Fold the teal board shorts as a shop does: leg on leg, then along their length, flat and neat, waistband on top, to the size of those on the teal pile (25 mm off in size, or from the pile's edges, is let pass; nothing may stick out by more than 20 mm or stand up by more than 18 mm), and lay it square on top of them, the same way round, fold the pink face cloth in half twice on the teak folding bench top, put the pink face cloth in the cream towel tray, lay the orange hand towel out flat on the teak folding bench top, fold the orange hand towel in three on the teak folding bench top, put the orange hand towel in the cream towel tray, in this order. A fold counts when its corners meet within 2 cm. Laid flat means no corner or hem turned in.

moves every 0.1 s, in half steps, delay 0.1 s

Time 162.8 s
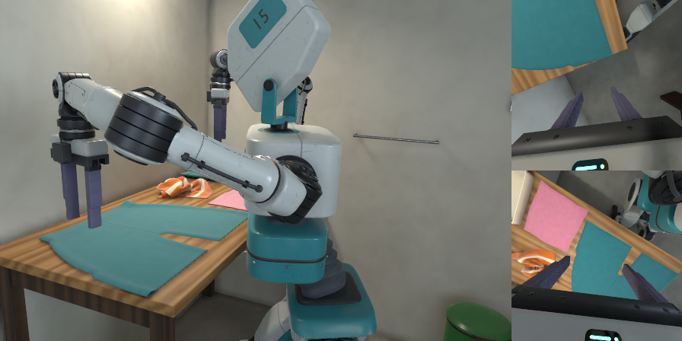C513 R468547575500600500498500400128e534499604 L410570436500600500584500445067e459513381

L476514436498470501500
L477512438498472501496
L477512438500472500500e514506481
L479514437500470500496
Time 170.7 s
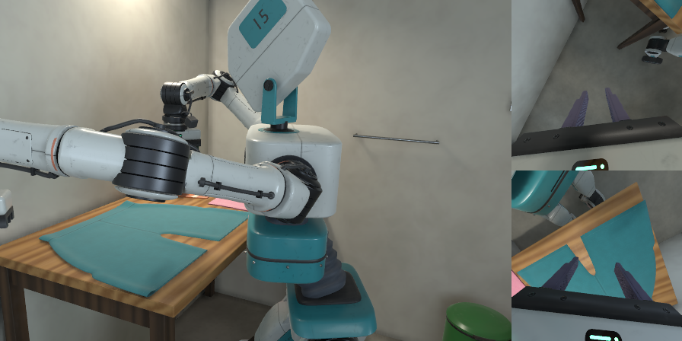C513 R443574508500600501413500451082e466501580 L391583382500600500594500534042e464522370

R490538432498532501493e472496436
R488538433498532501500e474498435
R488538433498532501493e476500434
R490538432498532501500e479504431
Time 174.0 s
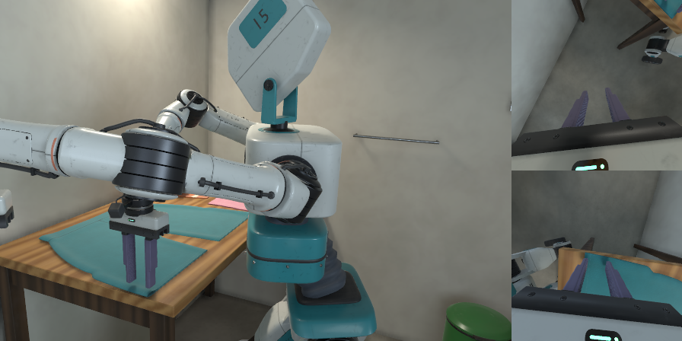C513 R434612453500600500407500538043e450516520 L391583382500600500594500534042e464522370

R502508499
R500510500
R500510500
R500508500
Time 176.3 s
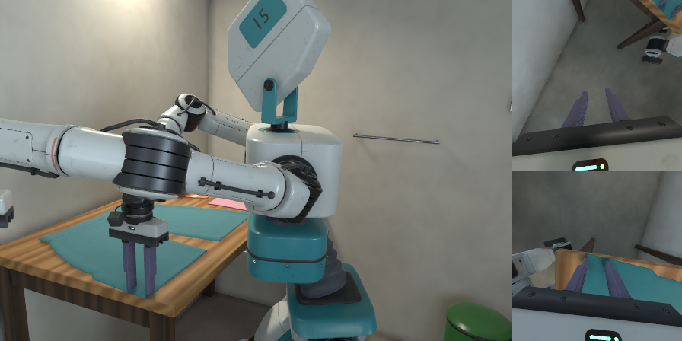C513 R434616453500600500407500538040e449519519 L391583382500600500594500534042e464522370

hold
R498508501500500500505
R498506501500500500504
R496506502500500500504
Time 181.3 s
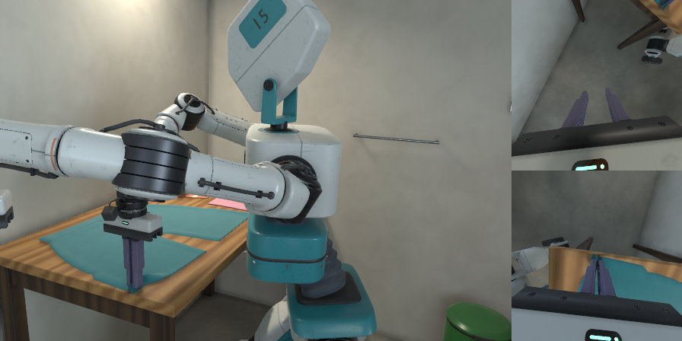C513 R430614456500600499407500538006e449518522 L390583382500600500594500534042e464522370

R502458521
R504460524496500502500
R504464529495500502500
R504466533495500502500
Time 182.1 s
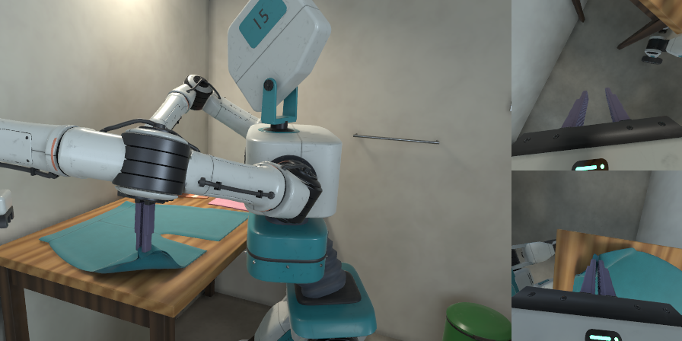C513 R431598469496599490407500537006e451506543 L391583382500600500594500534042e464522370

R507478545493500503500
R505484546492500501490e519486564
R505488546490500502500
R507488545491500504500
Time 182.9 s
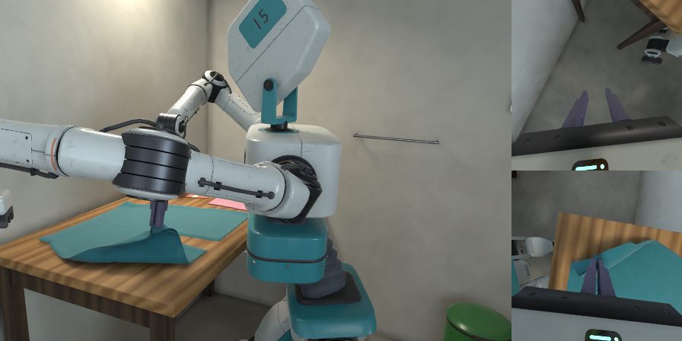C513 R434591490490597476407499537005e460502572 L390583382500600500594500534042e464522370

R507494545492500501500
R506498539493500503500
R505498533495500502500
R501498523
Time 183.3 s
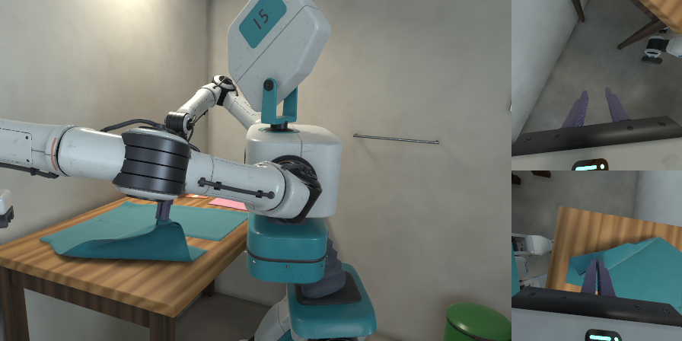C513 R436590499488595470407500537005e467505587 L391583382500600500594500534042e464522370

R502500514500500500500
hold
R499500503
hold
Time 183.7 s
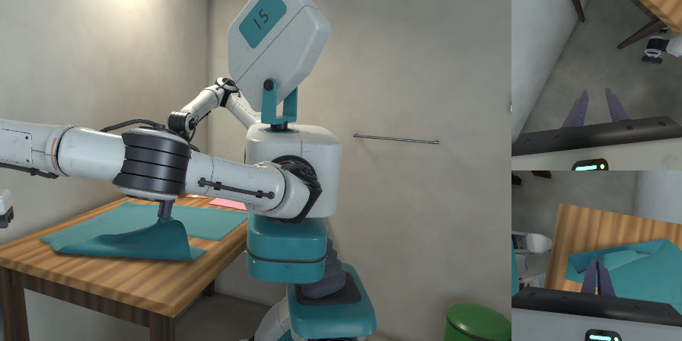C513 R436590502487594469407500537005e470506591 L391583382500600500594500534042e464522370

R500500500
R502500499498500501500
hold
hold
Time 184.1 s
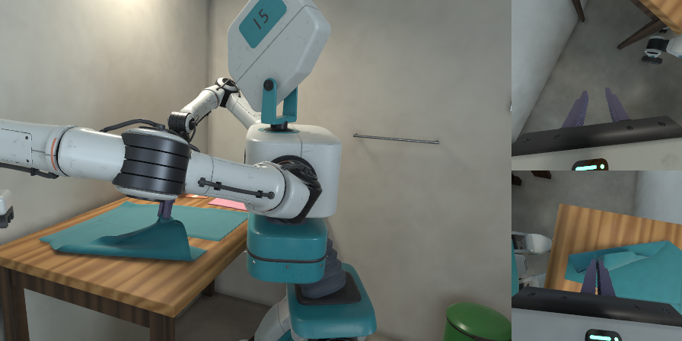C513 R436590502487594469407500537005e470507591 L390583382500600500594500534042e464522370

R499500498
Re500492496 L498500501 B500500499
R499500498 L497500503 B500500497
L496500506 B500500495
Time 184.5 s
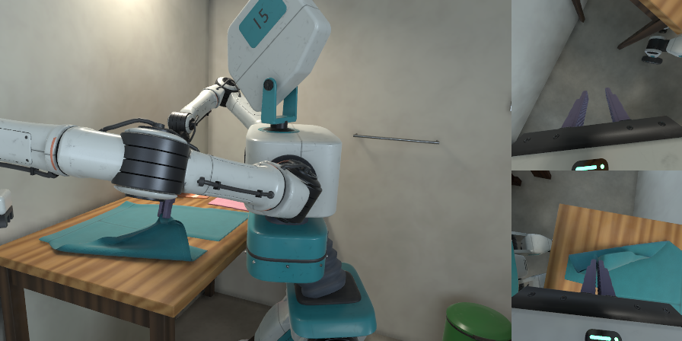C513 R436590502487594469407500537005e470506591 L390583382500600500594500534042e464522370

R499500498 L496500506500502500500 B500500494
R498500495500498500500 L498500505 B500500494
R499500492 L497500503 B500500493
R498500490500498500500 L497500503 B500500491
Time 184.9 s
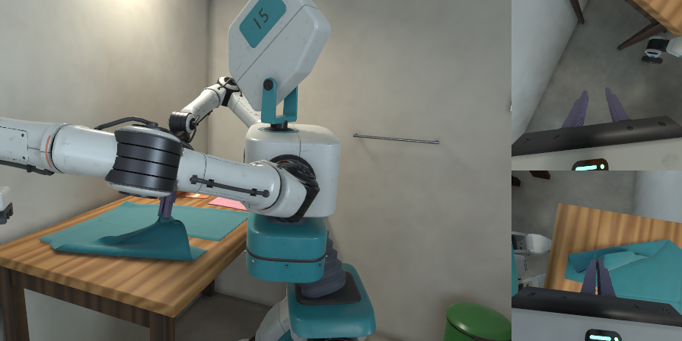C513 R436590503487594469407499538005e471506591 L388583386500600500595500531042e462522372

R498498490500496500500 L496500506500502500500 B500500490
R500500489500496500500 L496500506 B500500489
R499500487500496500500 L496500506 B500500488
R495500485500496500500 L496500506 B500500486
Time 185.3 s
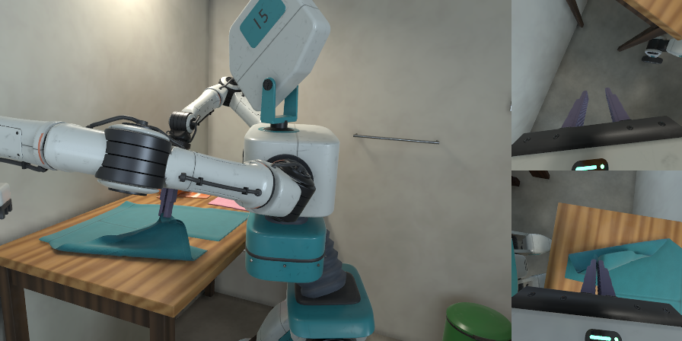C513 R436590504487594469408499539005e473506591 L384583392500600500596500527042e457522375

R495500485500496500500 L496500506500502500500 B500500485
R497500484500494500500 B500500485
R496500482498494501500 L499500503 B500500484
R496500480498494501500 L497500503 B500500483
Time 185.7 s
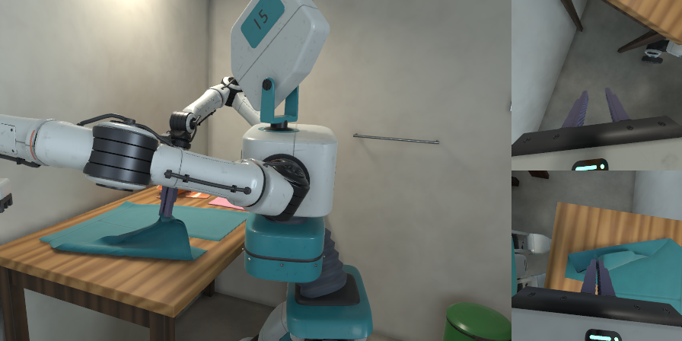C513 R436590504486594469408499539005e475506591 L379583399500600500597500523042e452522379

R495500478500494500500 L496500506 B500500482
R497500477500494500500 L498500505 B500500481
R496500476500492500500 L497500503500502500500 B500500480
R496498476500492500500 L498500505 B500500479
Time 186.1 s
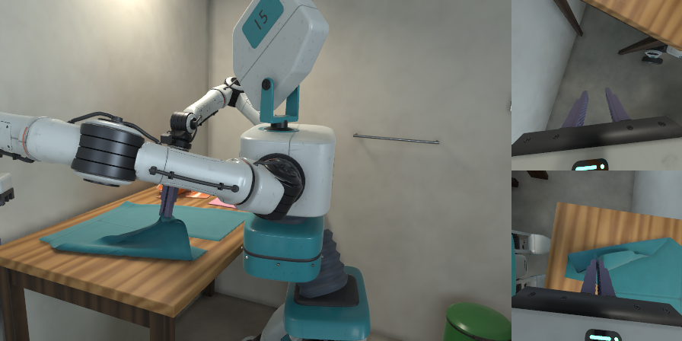C513 R436590505486594469408499540005e478506590 L374583410500600500599500516042e445522384

R495500474500492500500 B500500479
R493500475500492500500 L499500503 B500500479
R494500472500492500500 B500500478
R494500472498492501500 L499500503 B500500477
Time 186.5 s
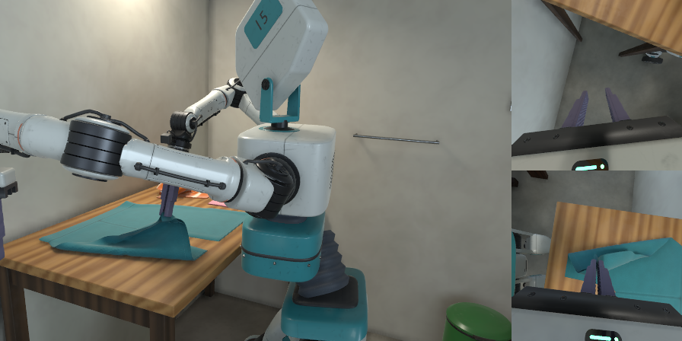C513 R436590505486594469408500540005e480506589 L370583419500600500600500510042e439522391

R494500472498492501500e486498478 L499500503 B500500477
R494500472500490500500 L499500503 B500500477
R494498470500490500500 B500500476
R494500470500490500500 L499500503 B500500476
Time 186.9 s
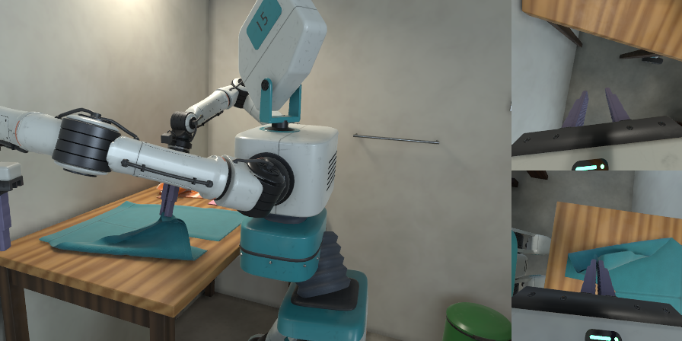C513 R436590505486594469408499540005e484506588 L365583432500600500600500503042e432522398

R494500470500492500500 L499500503500502500500 B500500476
R493500468500492500500 B500500476
R493500468500490500500 B500500476
R495500467498490501500 B500500476
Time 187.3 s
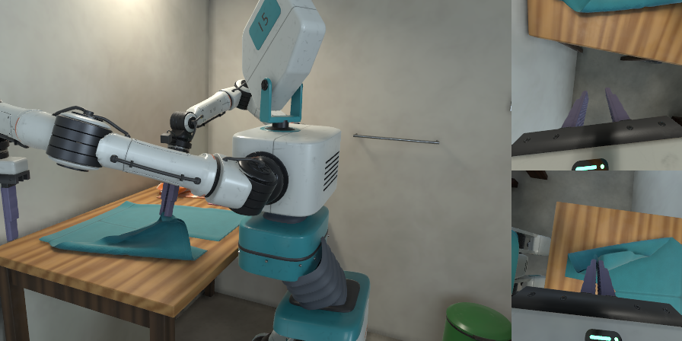C513 R436590505486594469409500541005e487508586 L361583445500600500600500494042e426522406

R493500468498490501500 B500500476
R494500470500490500500 B500500476
R495500469500490500500 B500500476
R493500468500492500500 B500500476
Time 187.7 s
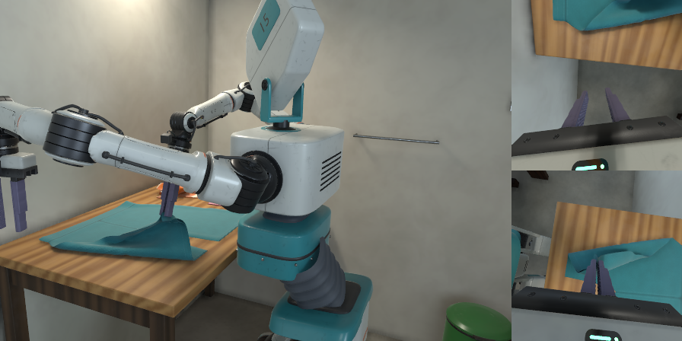C513 R436590505486594469408500540005e490509585 L359583459500600500599500486042e420522414

R493500468500490500500 B500500477
R493498468500490500500 L501500497 B500500478
R494498470501492502500 L500500496 B500500478
R496500471501492502500 B500500478
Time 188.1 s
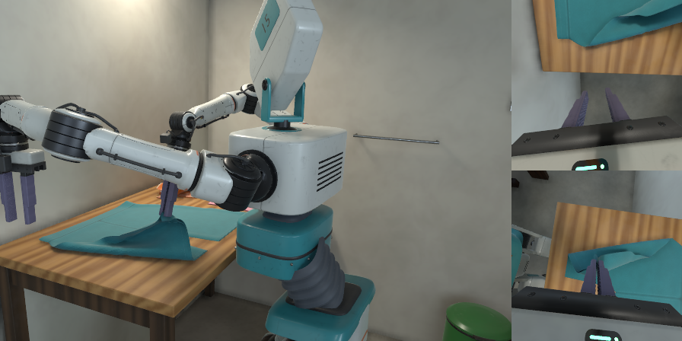C513 R436589505487594469408500540005e492511582 L358583469500600500598500479042e415522422

R494500472498490501500 L499500498500498500500 B500500479
R494500472498490501500 L501500497 B500500480
R494500472500492500500 L500500496 B500500480
R495500474500492500500 B500500481
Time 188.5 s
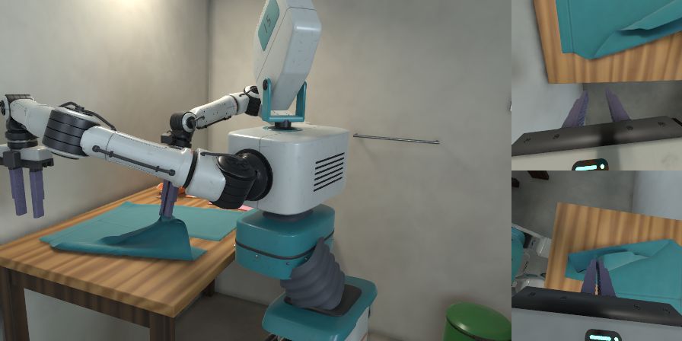C513 R436590505486594469408499539005e495512580 L357583481500600500596500473042e412522429

R495500474500492500500 L500500496 B500500482
R494500476500494500500e486498478 L500500496 B500500483
R496500476500494500500 L500500496 B500500484
R497500477500492500500 L500500496500498500500 B500500485
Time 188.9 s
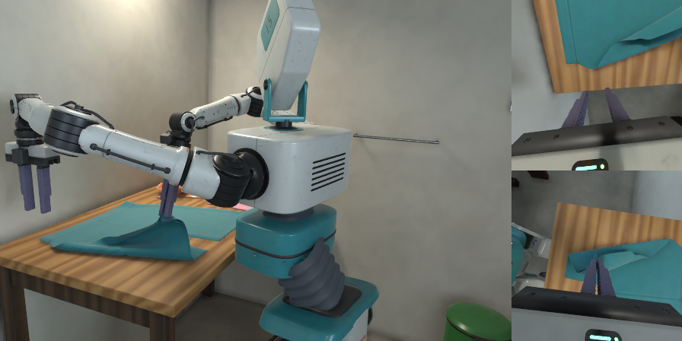C513 R436590504486594469408500539005e497513578 L357583490500600500595500468042e409522435

R496500480500492500500 L500500496 B500500485
R496500480500494500500 L500500496 B500500486
R496500480500496500500 L500500496 B500500488
R496500482500494500500 L499500494 B500500489
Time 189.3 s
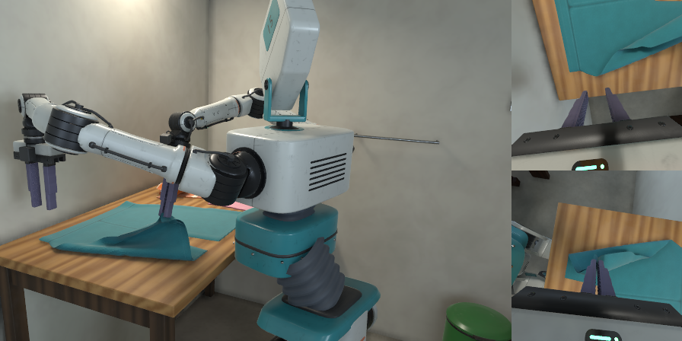C513 R436590504487594469408500539005e499514576 L358583497500600500593500464042e407522440

R497500484500494500500 L499500492500498500500 B500500490
R496500486500496500500 L499500494 B500500491
R496500486500496500500 L499500494 B500500493
R499500487 L499500494 B500500494
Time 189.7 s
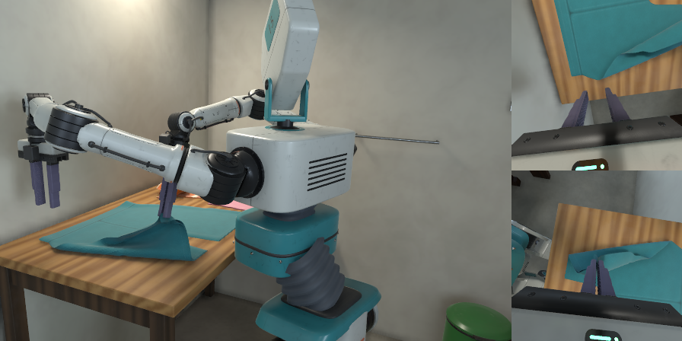C513 R436590503487594469407500538005e499514574 L358583500500600500593500463042e405522442

R498498490500498500500 L499500494500498500500 B500500495
R499498492 L500500496 B500500496
R499500494500498500500 L500500496 B500500497
R498500495 L499500494
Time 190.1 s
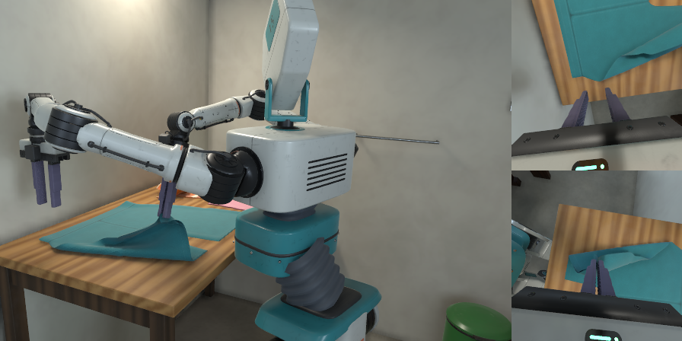C513 R436590502487594469407500538005e500515573 L358583501500600500593500462042e405522443

R498500496500498500500 L499500494
R500500496 L499500494500498500500
hold
L499500498
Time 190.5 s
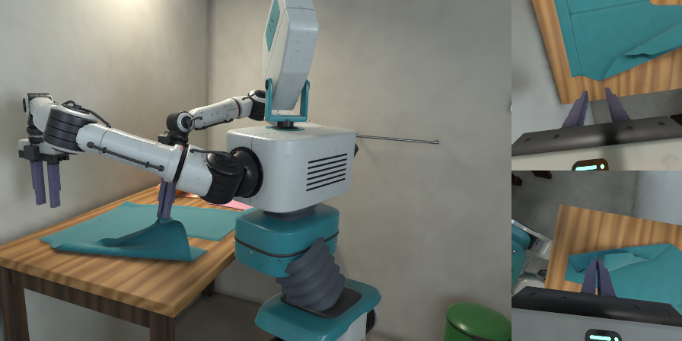C513 R436590501488594469407500537005e499515572 L358583500500600500593500463042e405522442

R500500500 L499500498
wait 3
L500500500
L499502503
L495506509
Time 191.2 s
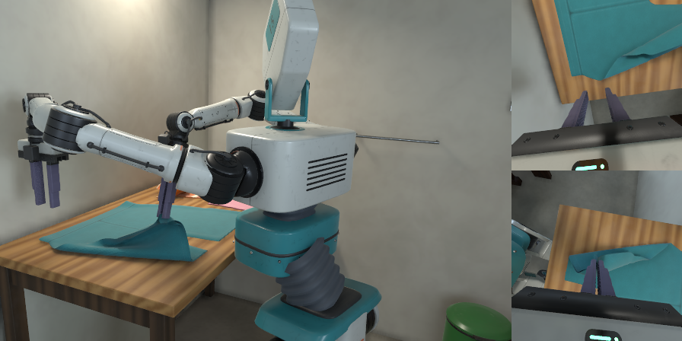C513 R436590501487594469407500537005e499515572 L358583500500600500593500463042e405522442

L493514518
L490524526
L484534533
L480544539
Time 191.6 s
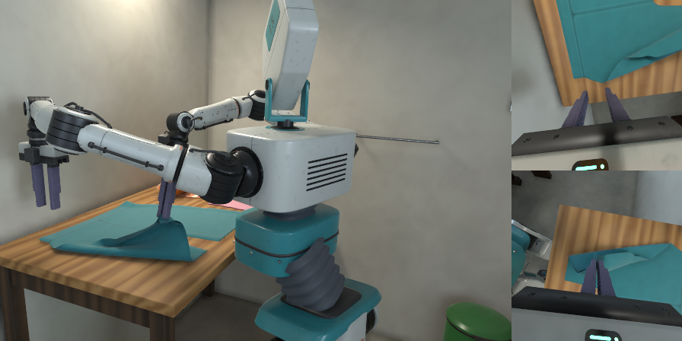C513 R436590501487594469407500537005e499515572 L357585503500600499593500463042e404524446

L481550541
L482556538
L486558532
L487558525
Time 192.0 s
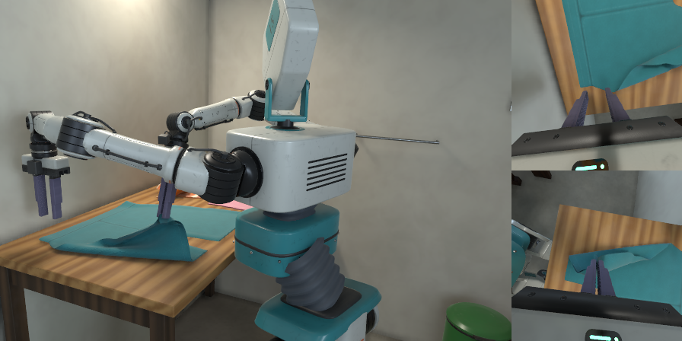C513 R436590501487594469407500537005e499515572 L353595511501600499593499463042e403529458

L489554520
L491548515
L495538509
L498526505
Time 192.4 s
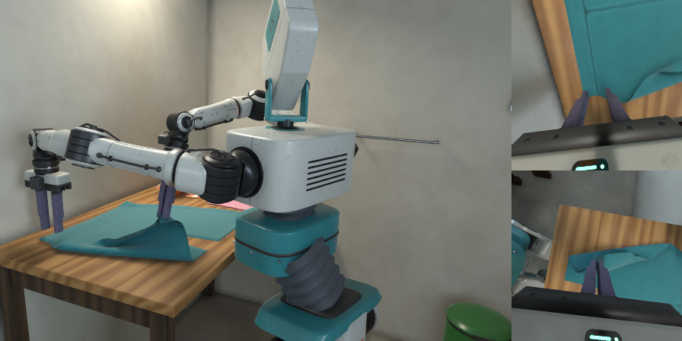C513 R436590501487594469407500537005e499515572 L350609517500600499593499463042e403536465

L498514501
hold
hold
hold
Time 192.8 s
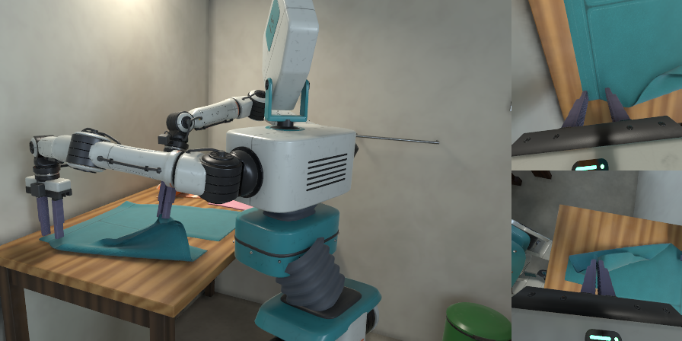C513 R436590501487594469407500537005e499515572 L350613518500600499593500463042e403538466

L500502500
L500504500
L500508500
L500508500
L500508500
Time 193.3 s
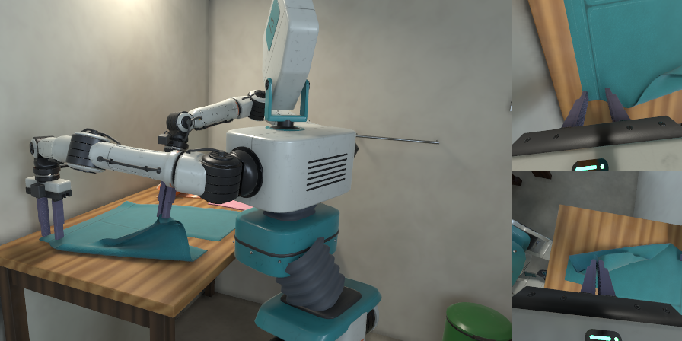C513 R436590501487594469407500537005e499515572 L349614518500600500593500463042e403538466

L500508500
L500508500
L500508500
L500508500
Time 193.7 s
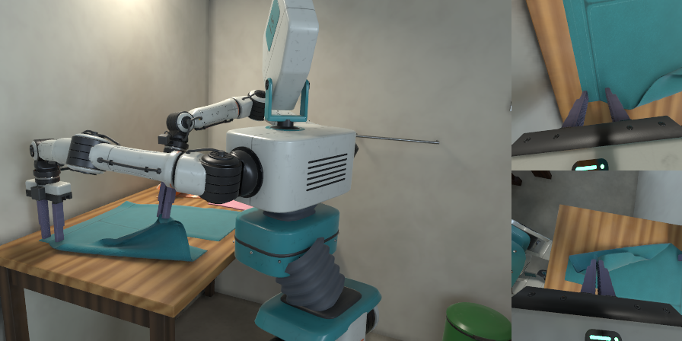C513 R436590501487594469407500537005e499515572 L349616518500600499593500463042e403539466

L500508500
L500512500
L500500500
hold
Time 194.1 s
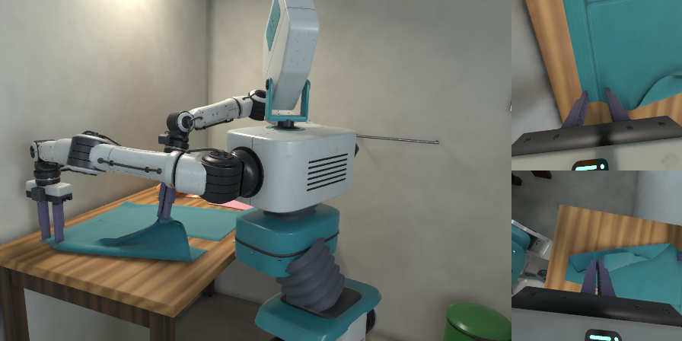C513 R436589501487594469407500537005e499515572 L349616518500600500593500463042e403540466

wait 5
L500504500
hold
L500506500
hold
hold
L500506500502500499494
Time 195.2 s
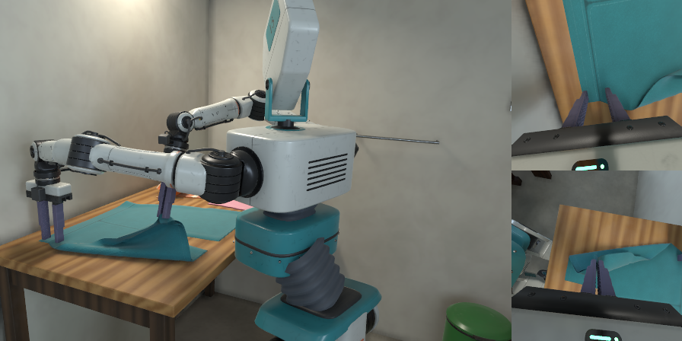C513 R436589501487594469407500537005e499515572 L349616518500600500593500463042e403540466

hold
L500506500500500500494
hold
L502506499499500498494
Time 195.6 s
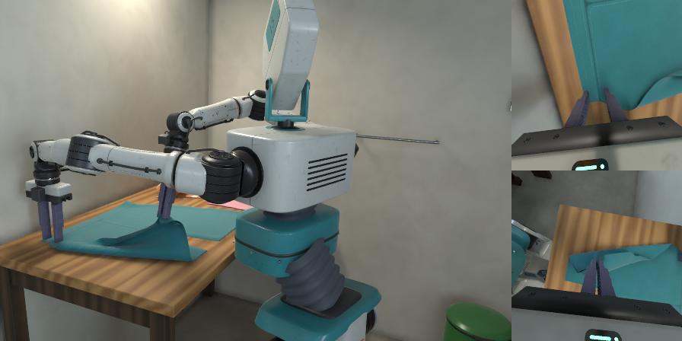C513 R436589501487594469407500537005e499515572 L349616518499600500593501463037e403540465

L504506498
L505506498499500498495
L505508496
L505508496500500500494
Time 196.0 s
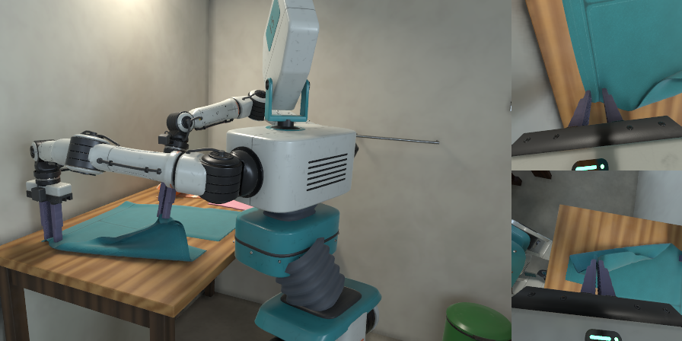C513 R436589501487594469407500537005e499515572 L350616518500600500593500463027e403539465

L507508495
L507508495497500499495
L508508494
L507508495499500498494
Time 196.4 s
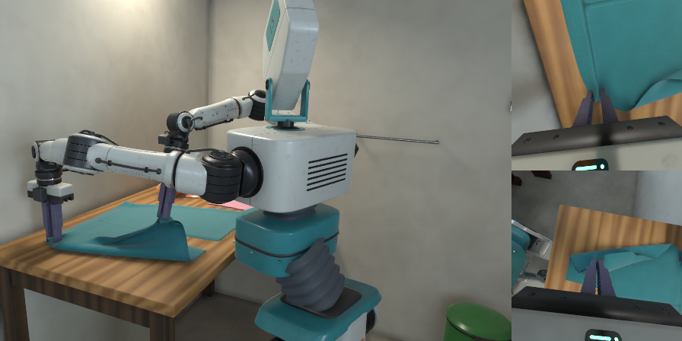C513 R436589501487594469407500537005e499515572 L351616517499600500593501463017e402539463

L507508495
L507508495499500498494
L507508495499500498494
L507508495499500498494
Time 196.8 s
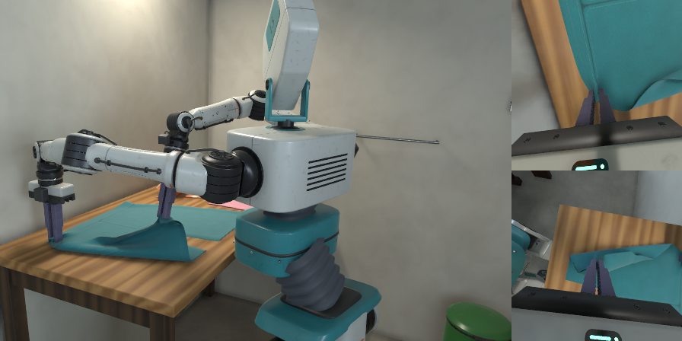C513 R436589501487594469407500537005e499515572 L352616517500600501593501463011e402538461

L508508494497500499494
L508508494497500499495
L507508495
hold
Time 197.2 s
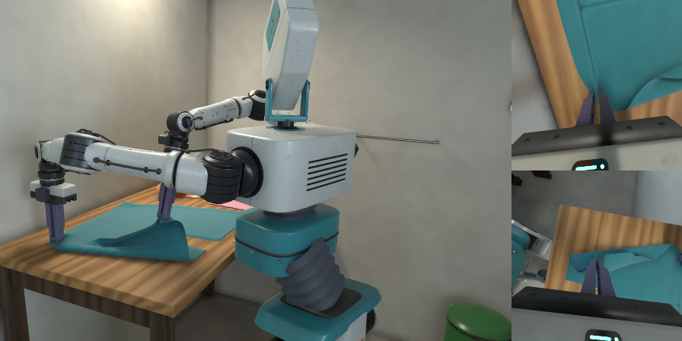C513 R436589501487594469407500537005e499515572 L353616516499600500593501463011e402538460

hold
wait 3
R502494499 L504504498
R504486498 L504496498500500500500
R507474497 L503484503501500502500
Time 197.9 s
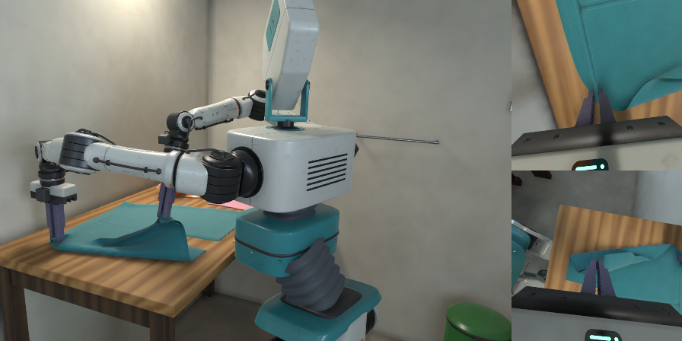C513 R436589501487594469407500537005e499515572 L354616516500600500593500463011e402538460

R513464494 L503472507
R516454493 L506460513502500504500
R516448493 L507452516502500505500
R516448493499502498500 L508450518501500506500
